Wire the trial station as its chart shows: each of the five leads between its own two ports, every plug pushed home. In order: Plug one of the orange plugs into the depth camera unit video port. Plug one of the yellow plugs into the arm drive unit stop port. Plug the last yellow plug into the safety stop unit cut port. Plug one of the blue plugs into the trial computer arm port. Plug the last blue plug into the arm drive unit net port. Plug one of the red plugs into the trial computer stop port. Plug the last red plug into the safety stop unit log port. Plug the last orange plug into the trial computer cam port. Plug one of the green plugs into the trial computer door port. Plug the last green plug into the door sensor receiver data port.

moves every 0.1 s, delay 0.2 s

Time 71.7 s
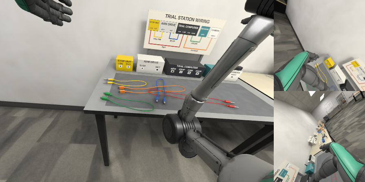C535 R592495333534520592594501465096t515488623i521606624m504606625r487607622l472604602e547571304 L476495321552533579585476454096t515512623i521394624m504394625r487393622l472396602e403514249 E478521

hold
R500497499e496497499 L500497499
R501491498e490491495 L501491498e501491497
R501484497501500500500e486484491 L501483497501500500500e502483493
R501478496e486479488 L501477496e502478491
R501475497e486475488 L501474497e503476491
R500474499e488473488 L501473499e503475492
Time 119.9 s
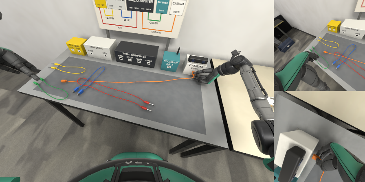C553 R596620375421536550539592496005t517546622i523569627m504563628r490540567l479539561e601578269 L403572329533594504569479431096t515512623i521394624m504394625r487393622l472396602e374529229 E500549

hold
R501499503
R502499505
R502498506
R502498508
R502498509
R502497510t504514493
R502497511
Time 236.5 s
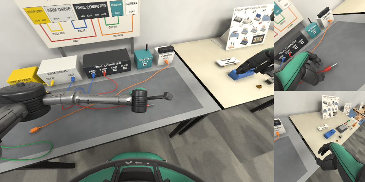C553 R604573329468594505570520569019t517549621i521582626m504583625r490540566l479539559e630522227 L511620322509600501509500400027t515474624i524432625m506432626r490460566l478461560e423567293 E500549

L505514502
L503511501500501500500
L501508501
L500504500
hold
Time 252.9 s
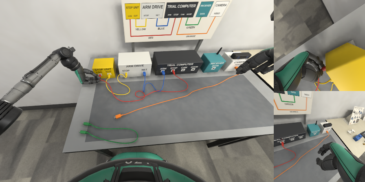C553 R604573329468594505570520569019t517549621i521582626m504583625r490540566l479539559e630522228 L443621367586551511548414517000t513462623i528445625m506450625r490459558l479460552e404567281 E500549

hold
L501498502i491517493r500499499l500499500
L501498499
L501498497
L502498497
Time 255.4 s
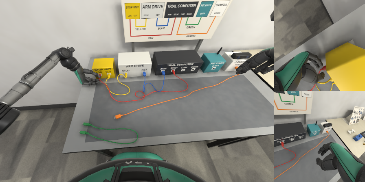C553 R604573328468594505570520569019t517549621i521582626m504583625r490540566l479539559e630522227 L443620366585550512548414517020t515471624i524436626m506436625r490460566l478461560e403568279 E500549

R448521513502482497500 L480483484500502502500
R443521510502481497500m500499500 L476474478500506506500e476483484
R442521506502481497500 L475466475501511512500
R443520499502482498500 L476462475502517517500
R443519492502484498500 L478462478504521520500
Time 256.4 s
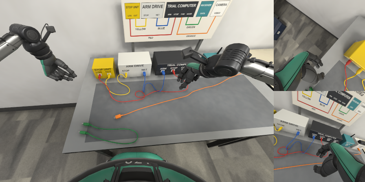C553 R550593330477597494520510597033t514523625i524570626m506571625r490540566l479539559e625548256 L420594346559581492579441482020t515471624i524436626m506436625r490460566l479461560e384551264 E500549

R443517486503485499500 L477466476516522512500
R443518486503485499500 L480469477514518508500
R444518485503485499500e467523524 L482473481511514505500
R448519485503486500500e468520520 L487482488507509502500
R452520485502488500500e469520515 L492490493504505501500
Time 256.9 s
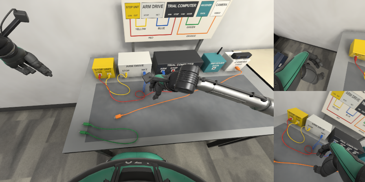C553 R519602322481598494492505600033t514523625i524570626m506571625r490540566l479539559e611564272 L407577334535594500574472439020t515471624i524436626m506436625r490460566l479461560e374531240 E500549

R456523483501490500500e469520511 L497496497
R460522483502492500500e471518507
R466521484502493500500e475516504
R472517486501494500500e480512503
R482511490501496501500
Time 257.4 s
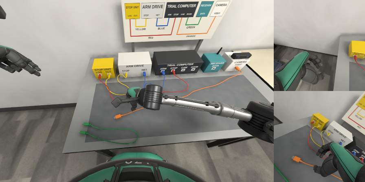C553 R493614314484598493471502596033t514523625i524570626m506571625r490540566l479539559e594575280 L403572330532595503569479430020t515471624i524436626m506436625r490460566l479461560e375522230 E500549

R490506494
R496503498
R499501499500500500500
hold
R500499500
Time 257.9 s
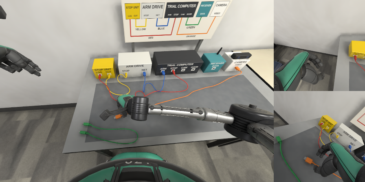C553 R484620309483598494465500594033t514523625i524570626m506571625r490540566l479539559e587579281 L403572330532595503569479430020t515471624i524436626m506436625r490460566l479461560e375522231 E500549

hold
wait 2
R496506498
R492513496
R491516496500501500500
R492515496
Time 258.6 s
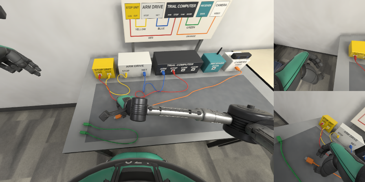C553 R483621308484598494465500594033t514523625i524570626m506571625r490540566l479539559e586580280 L403572330532595503569479430020t515471624i524436626m506436625r490460566l479461560e375522231 E500549

R495512497
R499509499
R500505500
hold
hold
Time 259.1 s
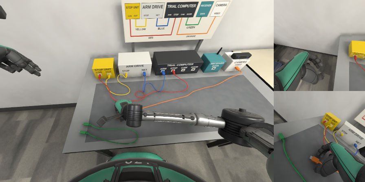C553 R480628307483598494466500594033t514523625i524570626m506570625r490540566l479539559e583583279 L403572330532595503569479430020t515471624i524436626m506436625r490460566l479461560e375522231 E500549

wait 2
Rt501507500i500494500m500496501
R500502500
Rt500506500i500494500m500495500
Rt500505500i500494500m500494500
Rt500505500i500494500
R501502498t500505500i500494500m500495500
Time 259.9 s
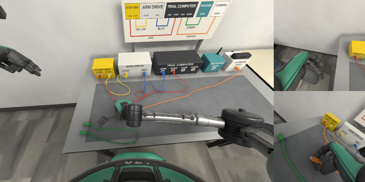C553 R480628308483598495466499594021t515530625i524564626m506567625r490540566l479539559e583583279 L403572330532595503569479430020t515471624i524436626m506436625r490460566l479461560e375522231 E500549

Rt500501499i500498499m500495500
Rt500500499m500495500
Rm500495500
Ri499499500m500495500
Ri499500500m499500500
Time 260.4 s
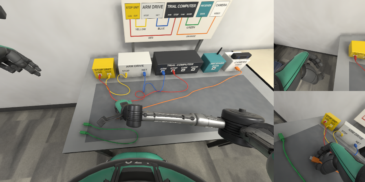C553 R480628308483598495466499594015t515531625i524561625m506561625r490540566l479539559e583583279 L403572330532595503569479430020t515471624i524436626m506436625r490460566l479461560e375522231 E500549

Rt501511497i499495498m500497498r500500499l500500499
Rt502520493i498491496m499493496r500500497l500500497
Rt503526490i498488496m500489495
Rt503524491i498488496r500500497
Rt504522491r500500497l501501498
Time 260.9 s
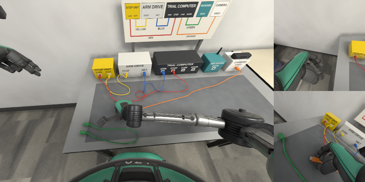C553 R480628307483598494466500594011t514534624i523560625m506559624r490540564l479540557e583583279 L403572330532595503569479430020t515471624i524436626m506436625r490460566l479461560e375522231 E500549

Rm499489495l501501498
R500500500t504522492m499488495r500500497l501501498
R500493500i497487495r500500497l500500498
R502485501500502500500e501495505
R510476505500507500500t503515495i498491497m499491496r500501497l500500498e504493505
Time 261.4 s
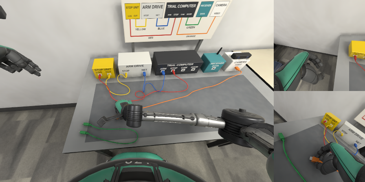C553 R480628307484598494466500594010t514535623i524560625m507559625r490540560l479541554e583583279 L403572330532595503569479430020t515471624i524436626m506436625r490460566l479461560e375522231 E500549

R519472509500513500500t503514495m499492496e507494503
R531472514500520500500t503516495i499490497m499491496l500501498e511495499
R540475518500526500500t503518494i498488496m499490495r500501499e513496497
R544478520500529500500t504521492i498487495m499489494e512496496
R544481520500530499500t504522491r500502499e511497496
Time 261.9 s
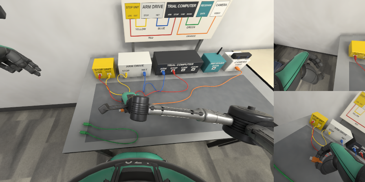C553 R490615312482598498489500599010t514534624i524560625m506559625r490541557l478541551e586580280 L403572330533594503569479430020t515471624i524436626m506436625r490460566l479461560e375522231 E500549

R546486521500530499500e510497496
R547492522500530499500e511497495
R549496523499530499500e511498494
R550498524500530499500e511497494
R549500523500529499500 L500500500
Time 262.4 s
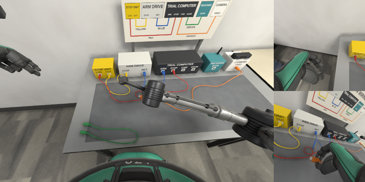C553 R515607324484598507542500591010t514535623i524560625m506559625r490543556l478541551e593578277 L403572330533594503569479430020t515471624i524436626m506436625r490460566l479461560e375522231 E500549

R549500523500529500500
R549500523500530500500
R550500523500530499500e506493502
R549501523500529499500e512479510
R549501524500529499500e514472513
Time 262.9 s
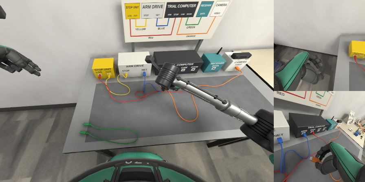C553 R542607337489598514583502555010t514535623i524560625m506559625r490543556l478541551e598578274 L403572330533595503569479430020t515471624i524436626m506436625r490460566l479461560e375522231 E500549

R548504523500526500500e509481508
R545508522500522500500e504492502
R541514520500518500500t504518494i498488496m500490495e502498500
R538516518500514500500t504515495i498490496m500491496
R533517515500511499500t504518494i497488496m499490495
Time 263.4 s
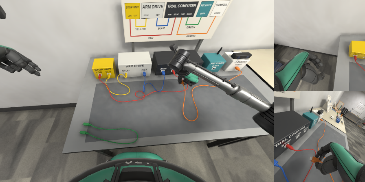C553 R567610349497599517599502511010t514535623i524560625m506559625r490543556l478541551e603569277 L403572330532595503569479430020t515471624i524436626m506436625r490460566l479461560e375522231 E500549

R527514513501509499500t504521492i497487495m499489494
R518509509501506500500t504522492
R510505504500504500500
R504502501t504519493i498488495m500490495
Rt503514495i498490496m500492496
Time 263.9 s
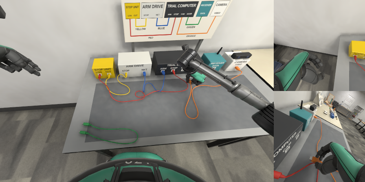C553 R582618356500599517600502493010t515534624i524560625m506559625r490543556l478541551e602569278 L403572330532595503569479430020t515471624i524436626m506436625r490460566l479461560e375522231 E500549

hold
hold
Rt503515495
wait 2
R500500506
R500501514
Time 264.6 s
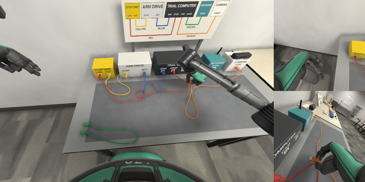C553 R582618356500599517600501492011t515534624i523559625m507559625r490543556l478541551e602569278 L403572330532595503569479430020t515471624i524436626m506436625r490460566l479461560e375522231 E500549

R499502520501499501500
R498502523
R498502525501500501500t503516495
R499502524t504519494i498489496m499491496
R499502521501500501500t504521492i498488495m499489494
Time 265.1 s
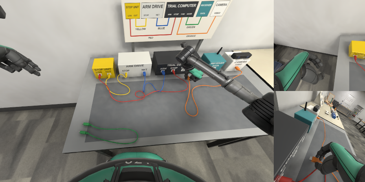C553 R582619366499598517600502493011t515534624i523559625m507559625r490543556l478541551e597568282 L403572330532595503569479430020t515471624i524436626m506436625r490460566l479461560e375522231 E500549

R499501518t504522491i498487495
R499501513t504522492
R500500508500499500500t503519494i498489496m499490495
R500500506t503514495i498491496m499492496
R500499507
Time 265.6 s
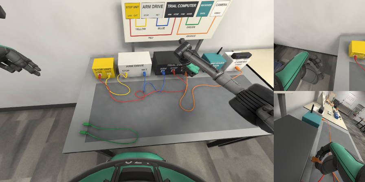C553 R581620375498598518600504493010t515534624i524559625m506559625r490543556l478541551e589567289 L403572330532595503569479430020t515471624i524436626m506436625r490460566l479461560e375522231 E500549

R499499506501500500500t503515495i498491497
R499499505
R499500504
hold
R499500502t504517494i499489496m500491496
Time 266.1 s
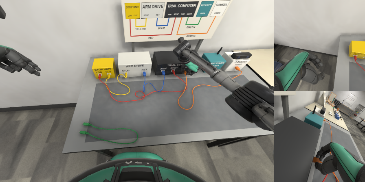C553 R581620378498598518600503494011t514534624i523560625m506558625r490543556l478541551e586566291 L403572330532595503569479430020t515471624i524436626m506436625r490460566l479461560e375522231 E500549

R499500502t504520493i499488495m500490495
Rt505522492i498487495m500489495
hold
hold
R498499503
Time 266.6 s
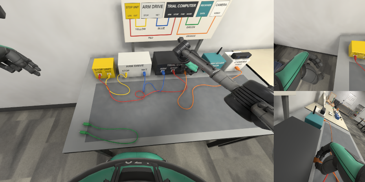C553 R581620379498598518600503493010t514534624i524559625m506558625r490543556l478541551e585566291 L403572330532595503569479430020t515471624i524436626m506436625r490460566l479461560e375522231 E500549

R497499505
R495499507
R494499508
R493499510
R492499512
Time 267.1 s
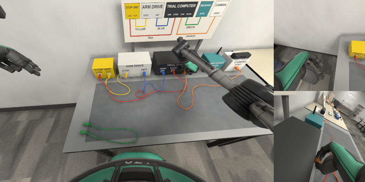C553 R581620380498599517600503493010t513534624i523560625m506559625r490543556l478541551e584565293 L403572331532595503569479430020t515471624i524436626m506436625r490460566l479461560e374522231 E500549

R492499514t505522491i498488496m499489495
R492499515
hold
R494499509
hold
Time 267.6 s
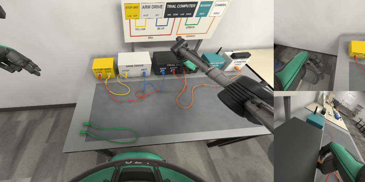C553 R580620382499599517600503492009t512537623i523561626m504560625r490543556l478541551e580564295 L403572331532595503569479430020t515471624i524436626m506436625r490460566l479461560e374522231 E500549

hold
R497499504
R500499499e512499496
R501499498
R500499498t505522492i499485495m501487495
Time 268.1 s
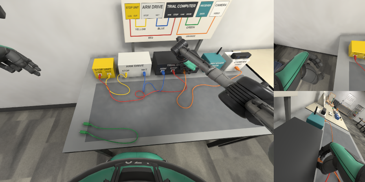C553 R580620381498598518600503493009t512536623i523561626m505560625r490543556l478541551e581565294 L403572331532595503569479430020t515471624i524436626m506436625r490460566l479461560e374522231 E500549

hold
R499499499
Rt504524491i497485495m499487494
hold
hold
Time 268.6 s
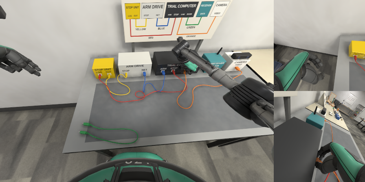C553 R581620380498598518600503493009t514536624i525560626m506559626r490543556l478541551e584564292 L403572330532595503569479430020t515471624i524436626m506436625r490460566l479461560e374522231 E500549

Rt503516494i497491497m500493496r499499502l500499501
Rt501500499i499501499m500503499r500499503l501499503
Rt501489500i500509499m500511499r500498508l501498507
Rt501487501i500509500m500512500r500499505l500499505
Rt500488501i499509500
Rt500495500i499503500m500503500r500500502l500500502
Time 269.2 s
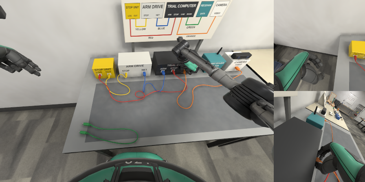C553 R580620380498598518600504494015t515533624i525564625m506562625r490541560l479540554e585564292 L403572330532595503569479430020t515471624i524436626m506436625r490460566l479461560e375522231 E500549

Rt500499500
Rt500501500r500500502
Rr500500502l500500501
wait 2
R501494497
R501487494
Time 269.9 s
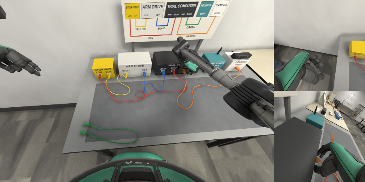C553 R580620380498598518600504494033t515523625i524571625m506571625r490541566l478539559e585564292 L403572330532595503569479430020t515471624i524436626m506436625r490460566l479461560e375522231 E500549

R500480489
R497476484500499500500
R485476478500494498500
R469480476501488495500
R454490478502483493500
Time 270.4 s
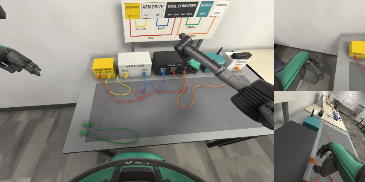C553 R580612375498598518600503494033t515523625i524571625m506571625r490541566l478539559e590564290 L403572330533595503569479430020t515471624i524436626m506436625r490460566l479461560e375522231 E500549

R443498482503479492500e495506500
R438502485504478493500e490505503
R439502485504479493500e486506505
R439502485505479494500e482506505
R440501485505479494500e481506506
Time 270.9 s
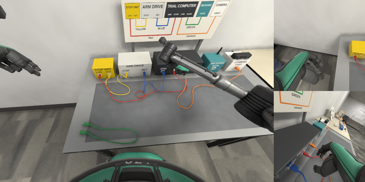C553 R556607365503597524596491526033t515523625i524571625m506571625r490541566l478539559e591567288 L403572330533595503569479430020t515471624i524436626m506436625r490460566l479461560e375522231 E500549

R440500485506479495500e479504507
R440501485506480496500e478504507
R440501486507480496500e476503507
R441502485507479496500e475503506
R442502485507480497500e474503505
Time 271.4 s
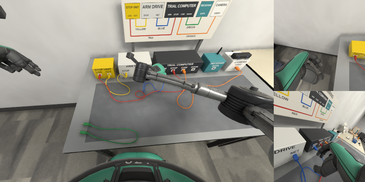C553 R523608357502594535578477558033t515523625i524571625m506571625r490541566l478539559e580569291 L403572330532595503569479430020t515471624i524436626m506436625r490460566l479461560e375522231 E500549

R443503486506482498500e473503504
R448505487505485499500e471503503
R453507489504488499500e471503501
R459507490503491500500e473503500
R466506491503493500500
